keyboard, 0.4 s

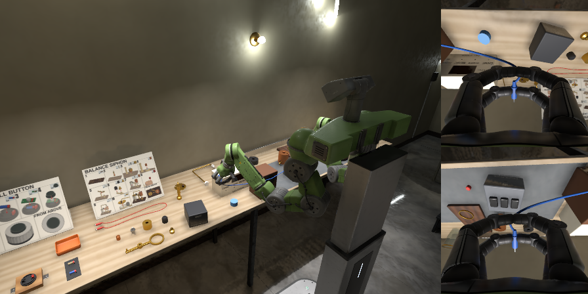R 552 836 1578, -23 91 35, -85 -1 -53, 0, tips 18 -6 129, 18 3 129, -18 10 129, -18 -10 129. L -1 833 1232, -23 91 36, -85 -1 -53, 0, tips 19 6 129, 18 -3 130, -18 -10 129, -18 10 129. Base. Camera 1085, 0 45 89, 100 1 0

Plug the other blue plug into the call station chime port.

R> a4 r1 s2 L> a4 f1 s2 B 0 1 0.0
